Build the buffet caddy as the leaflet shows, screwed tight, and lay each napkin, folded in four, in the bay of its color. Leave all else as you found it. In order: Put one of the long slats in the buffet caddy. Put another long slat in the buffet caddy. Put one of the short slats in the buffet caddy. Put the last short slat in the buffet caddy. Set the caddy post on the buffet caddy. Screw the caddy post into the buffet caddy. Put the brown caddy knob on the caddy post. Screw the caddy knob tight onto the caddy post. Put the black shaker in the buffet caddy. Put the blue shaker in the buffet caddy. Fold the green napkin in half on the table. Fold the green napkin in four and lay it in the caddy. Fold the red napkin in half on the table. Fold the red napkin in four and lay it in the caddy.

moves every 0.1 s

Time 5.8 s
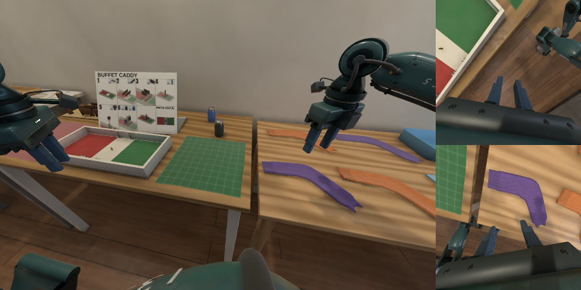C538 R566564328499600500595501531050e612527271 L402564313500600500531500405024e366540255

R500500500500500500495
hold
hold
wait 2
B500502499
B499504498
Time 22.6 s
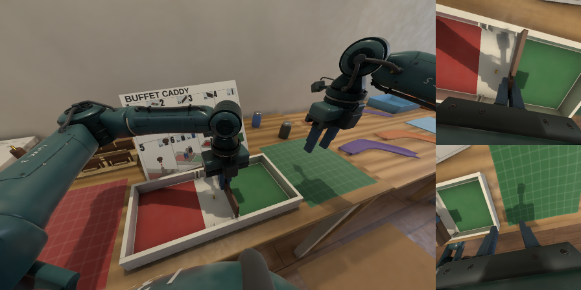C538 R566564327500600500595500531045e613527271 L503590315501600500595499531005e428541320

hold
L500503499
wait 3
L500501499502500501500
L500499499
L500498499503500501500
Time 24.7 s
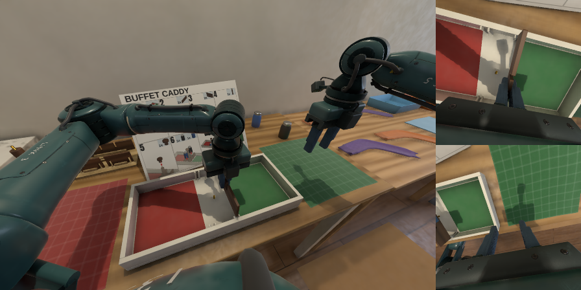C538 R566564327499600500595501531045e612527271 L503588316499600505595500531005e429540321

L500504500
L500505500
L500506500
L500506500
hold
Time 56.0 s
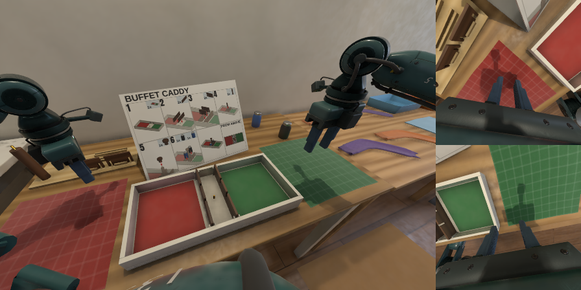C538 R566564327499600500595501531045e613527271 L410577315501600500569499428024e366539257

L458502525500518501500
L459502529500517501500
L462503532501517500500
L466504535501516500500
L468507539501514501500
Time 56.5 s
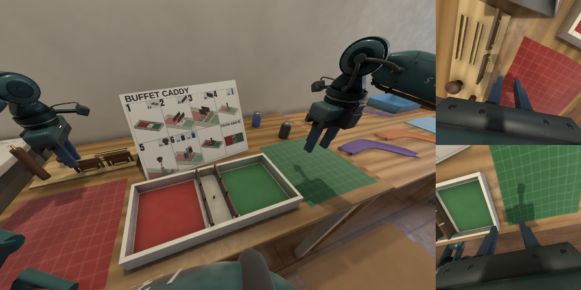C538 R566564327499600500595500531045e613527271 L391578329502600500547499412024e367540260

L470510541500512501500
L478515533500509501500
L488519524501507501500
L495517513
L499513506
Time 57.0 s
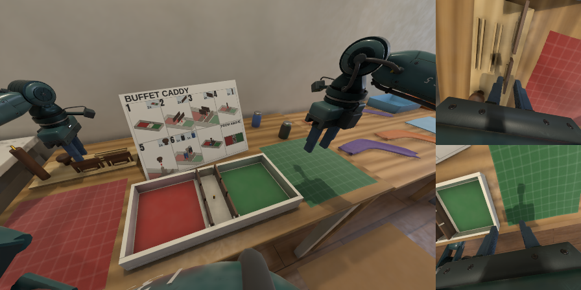C538 R566564327499600500595500531045e613526271 L381585343501600499533499406024e370542270

L500506502
hold
hold
L501503500
L500507500
L500512499
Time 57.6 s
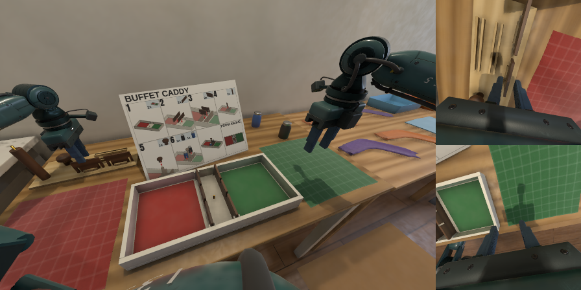C538 R566564327499600500595501531045e612527271 L381588344500600500533500406024e369542270

L500516499
L500518500
L499518500
L499514500
L500508500
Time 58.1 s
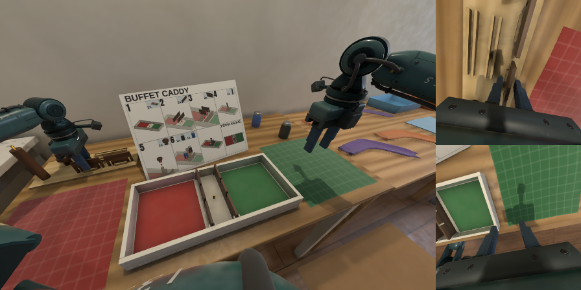C538 R566564327499600500595501531045e612526271 L381597344500600500533500406024e369543269

L500503500
hold
hold
hold
L500500500500500500476
hold
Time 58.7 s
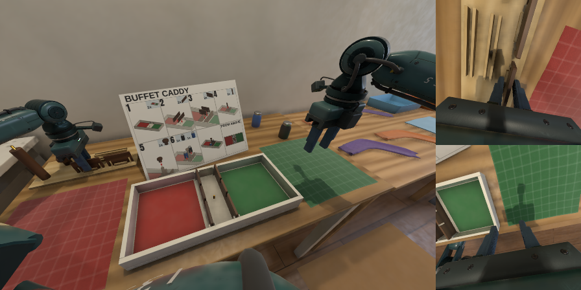C538 R566564327499600500595501531045e612527271 L381598344500600500533500406015e369543269

hold
hold
hold
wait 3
L500496500
L500490499
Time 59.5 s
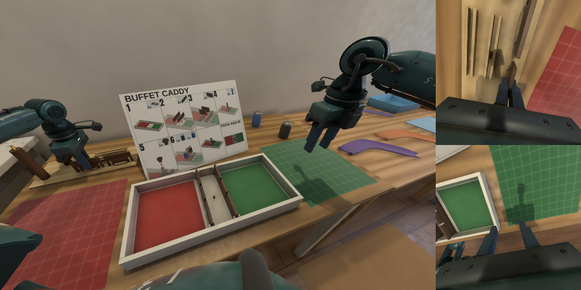C538 R566564327499600500595501531045e613526271 L381597344500600500533500406005e369543269

L502479496
L505469491
L510467482
L516471473
L522478468
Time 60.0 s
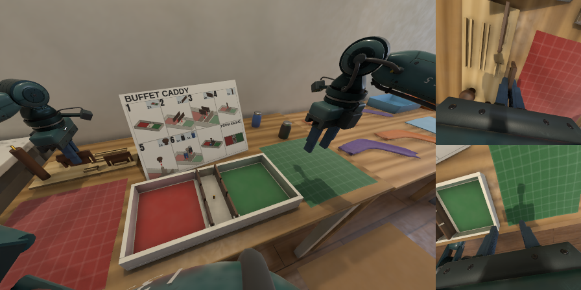C538 R566564327499600500595501531045e612527271 L386582335500600500533501406005e368540264

L528485467499501499500
L534489466
L538491467499501499500
L541493469
L541496473500501500500
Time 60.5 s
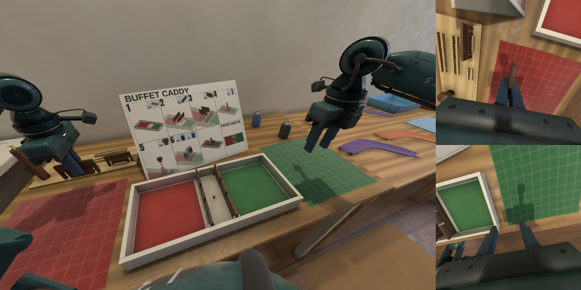C538 R566564327499600500595501531045e612527271 L403577319500600500532500405005e366538255

L541498480
L541499486499501499500
L542500491
L544500493
L546500496
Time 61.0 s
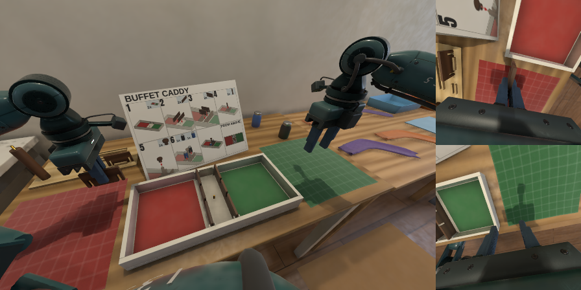C538 R566564327500600500595500531045e612526271 L427576311500600500531500405005e368540266

Re500500500 L548500499e517505547
L550500501
L550500503
L550501504
L550500505
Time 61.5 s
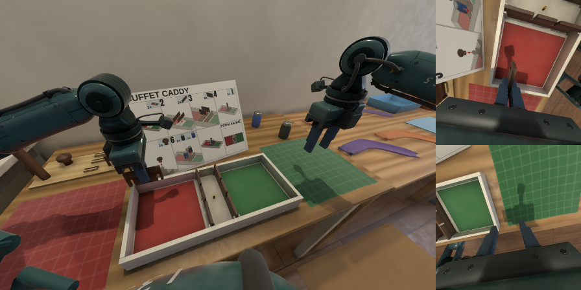C538 R566564327500600500595500531045e612527271 L451576312500600499531499405005e382543292

L549500506e539495542
Re500500500 L549500507e539489536
L551501508e541485532
L552502509e543486529
L548504510e543491524
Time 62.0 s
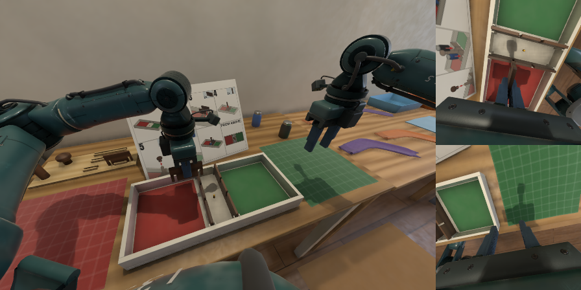C538 R566563327499600500595501531045e612527271 L480577316500600499531499405005e405538312

L542506509
L531510508
L522512506
L512512504
L505509502
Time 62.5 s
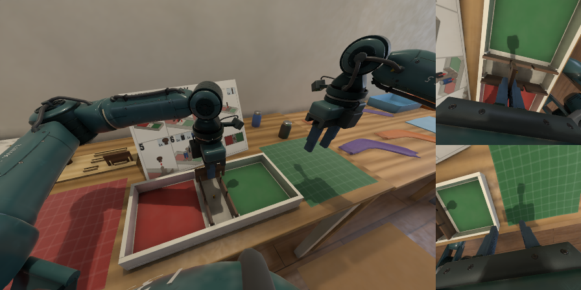C538 R566563327499600500595500531045e612526271 L493582319500600500531500405005e419538318

L501505501
hold
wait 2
L500500500
L500501500500499500500
L500504499
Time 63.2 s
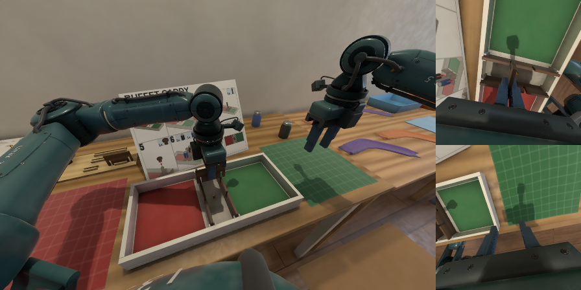C538 R566563327499600500595501531045e612526271 L493583319501600500531499405005e419539318

L500507499
L500511500
L500514500
L500514500
L500511500
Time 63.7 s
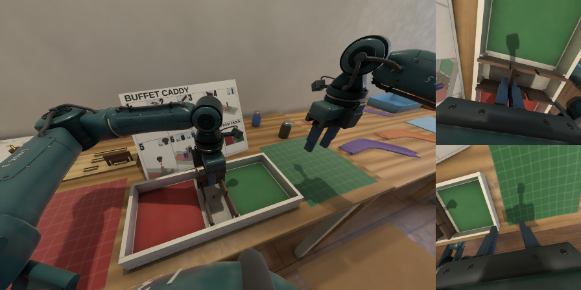C538 R566563327499600500595501531045e612526271 L494589319501600500532499405005e419542318

L500509500
L500507500
L500505500
hold
hold
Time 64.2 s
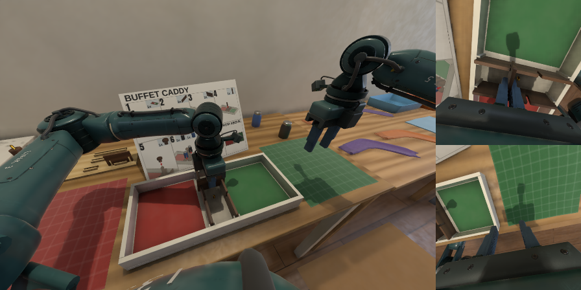C538 R566563327499600500595501531045e612526271 L493592319501600500532500405005e418544318

L500500500
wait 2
L500501500
L500504500
L500507500
L500510500
L500510500
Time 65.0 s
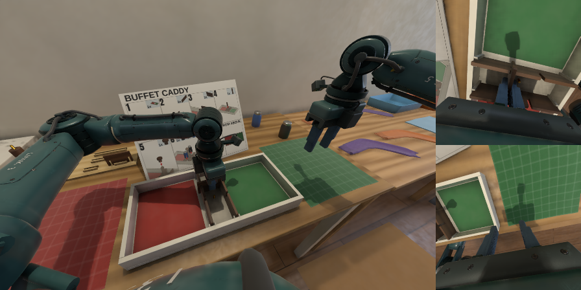C538 R566563327499600500595501531045e612526271 L493595319501600500532499405005e418545318

L500509500
L500507500
L500506500
L500505500
L500506500
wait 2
L500508500
L500509500
L500510500
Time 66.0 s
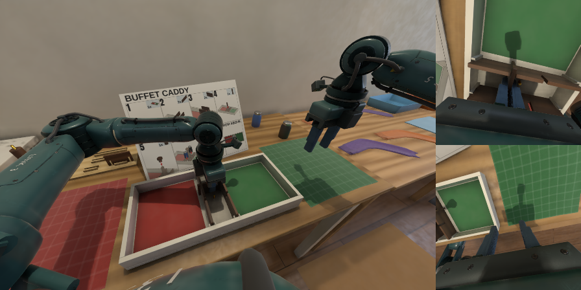C538 R566563328499600500595500531045e612526271 L494597319501600500532500405005e418547318

hold
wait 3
L500507500500499500509
L500505500
L500502500
L500498500499500500509
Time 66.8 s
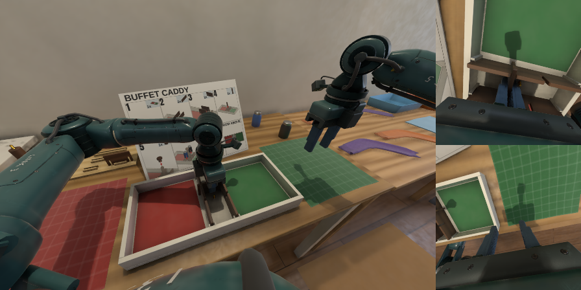C538 R566563327499600500595501531045e612526271 L494597319501600500533500405006e418547318

L500497500
hold
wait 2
L500499500
L500498500
L500497500
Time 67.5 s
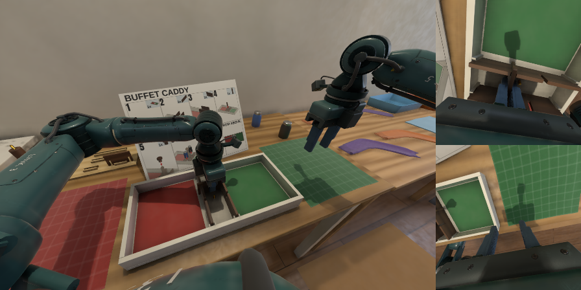C538 R566563327499600500595501531045e612526271 L494597319501600499532499405006e418547318

L500497500
hold
hold
hold
L500502500
L500504500
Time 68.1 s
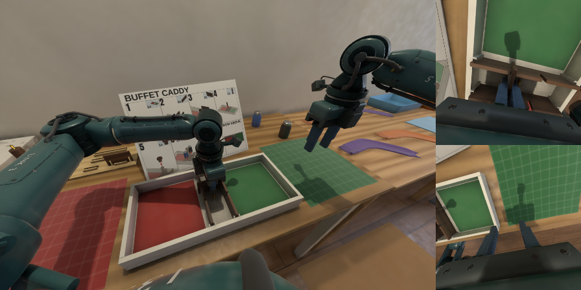C538 R566563327499600500595501531045e612526271 L494596319501600499532499405006e418546318

L500505500
hold
L500502500
L500502500
hold
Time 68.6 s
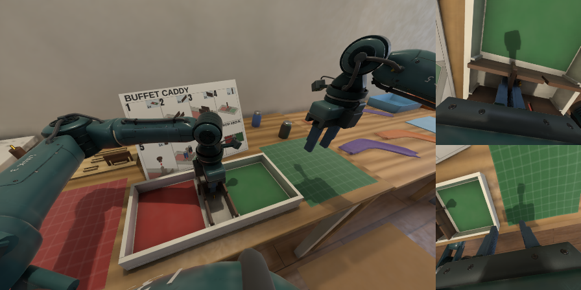C538 R566563327499600500595501531045e612526271 L494598319501600499532499405006e418547318

hold
hold
L500499500500500500514
L500498500
hold
hold
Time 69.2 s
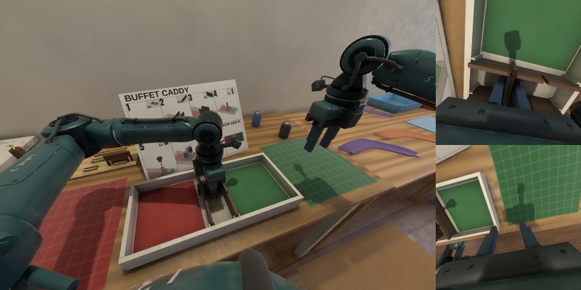C538 R566563327499600500595501531045e612526271 L494597319501600499532499405020e418547318

hold
L500494500
L500487500
L500477500e501485501
L497470499
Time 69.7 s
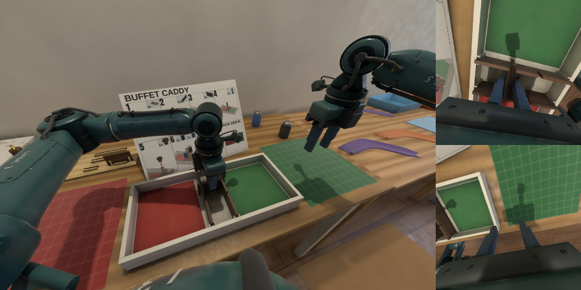C538 R566563327499600500595501531045e612526271 L493590319501600500532499405020e418544318

L486469497
L473473493
L462480490
L455488489500500500504
L453494490
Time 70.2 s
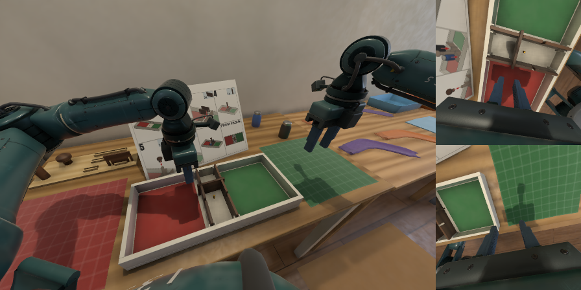C538 R566563327499600500595501531045e612526271 L476579315501600500532500405024e404539311

L453497490
L452498490
L451499491
L451499492
L452500494
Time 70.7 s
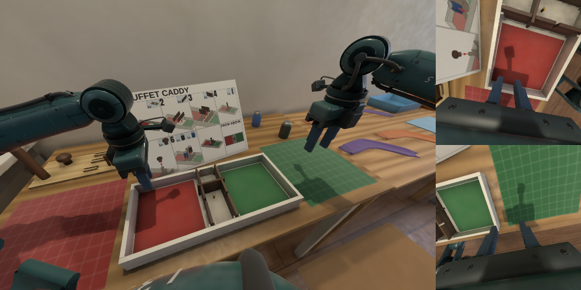C538 R566563327499600500595501531045e612526271 L450578310501600500532499405024e381540292

L453500497
L454500499
L456500504
L456501509
L455501516
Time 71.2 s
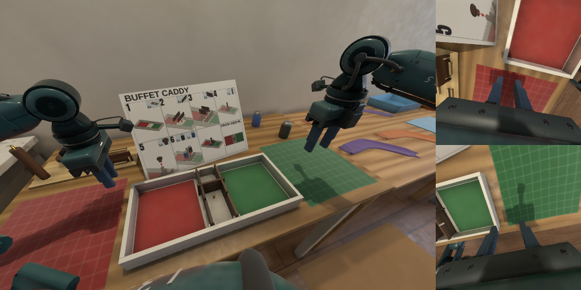C538 R566563327499600500595501531045e612526271 L426578313501600500532499405024e369540268

L455502523
L461503530
L468503535
L477503542
L484503547501499501500
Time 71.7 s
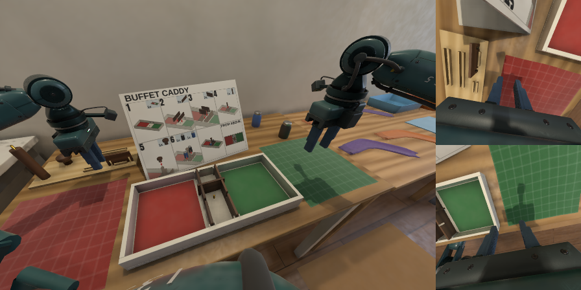C538 R566563327499600500595500531045e612526271 L409580328501600499532499405024e368541267

L488504551e513500535
Re500497500 L490506550e515499535
L493510540e513500528
L496512529
L499512516
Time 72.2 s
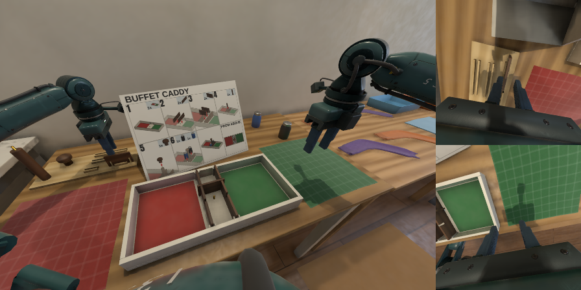C538 R566564327499600500595500531045e613526270 L404585351501600500533499406024e375542282

L501511507
L502507502
L501502501
hold
hold
L501502500
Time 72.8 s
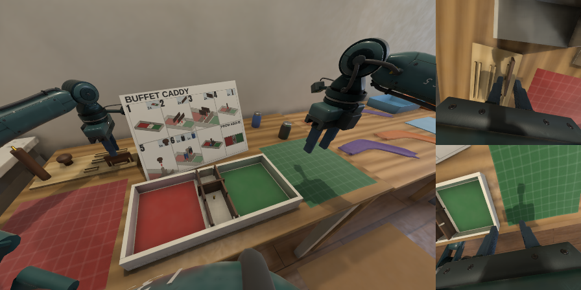C538 R566564327499600500595501531045e613526270 L404588352501600500533500406024e375543283

L501506500
L500512500
L500517500
L500519500
L501518500
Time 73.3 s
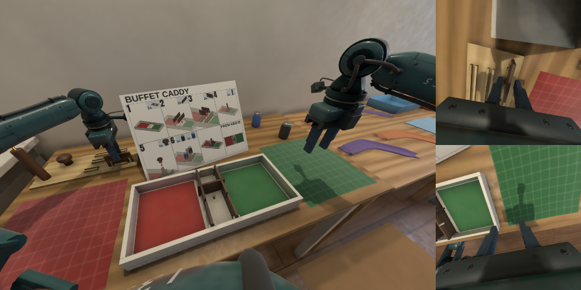C538 R566564327499600500595501531045e613526270 L404594352501600500533500406024e375544283

L501513500
L501508500
L501504500
hold
hold
hold
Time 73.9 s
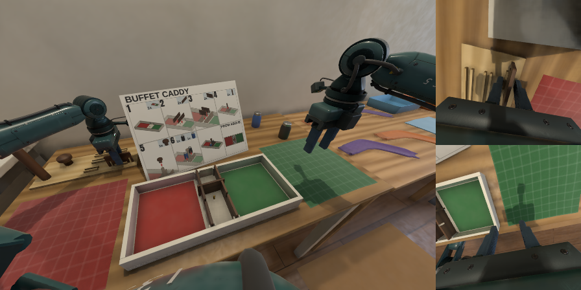C538 R566564327499600500595501531045e613526270 L405598352501600500533500406024e375545283

L499500500500500500476
hold
hold
hold
hold
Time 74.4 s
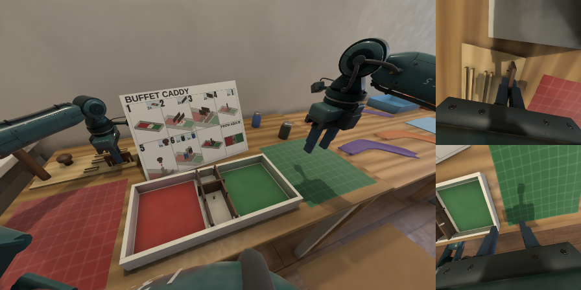C538 R566564327499600500595501531045e613526270 L404598352501600500533500406005e375545283

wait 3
L501496500
L501491500
L501480497
L501471492
L502468481
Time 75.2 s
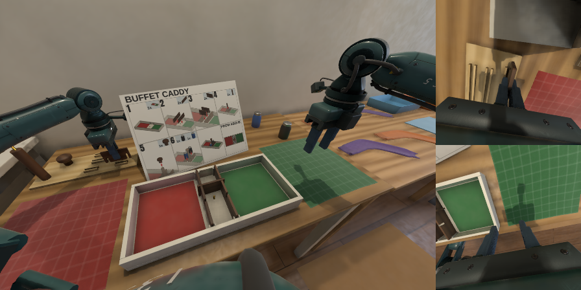C538 R566564327499600500595501531045e613526270 L405591350500600500533500406005e375544282

L505471471
L510478464
L516486460
L519491456
L521492454
